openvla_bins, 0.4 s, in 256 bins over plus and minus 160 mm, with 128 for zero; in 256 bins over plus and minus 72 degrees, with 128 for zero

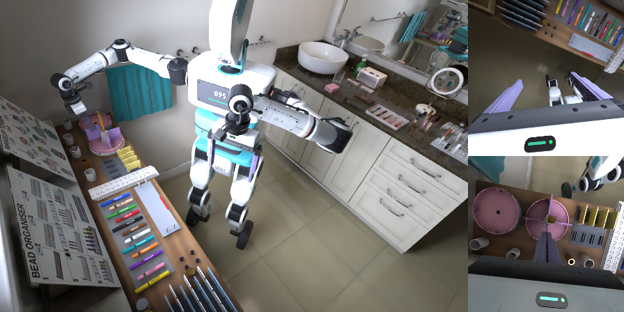R -676 -134 1259, 6 63 78, 63 58 -52, 2. L -10 43 844, -10 72 68, -91 -34 22, 128. Base. Camera 961, 10 -72 -68

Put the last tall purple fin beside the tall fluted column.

127 134 133 128 128 128 0 128 128 128 128 128 128 255 128 128 128
